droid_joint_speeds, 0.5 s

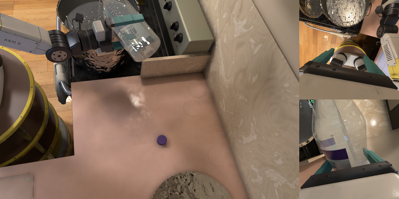R joints -35 14 -27 121 -3 -41 -85, 734 -54 318, 98 19 -2, 4 -9 99, 104. L joints -7 -7 21 76 -6 114 26, 347 79 462, 0 0 -100, 0 -100 0, 110. Camera 607 -600 883, 18 44 -88, 98 -19 10

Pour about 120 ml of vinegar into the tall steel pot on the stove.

[0.00, 0.00, 0.00, 0.00, 0.00, 0.00, 0.00, 0.15, 0.00, 0.00, 0.00, 0.00, 0.00, 0.00, 0.00, 0.00]
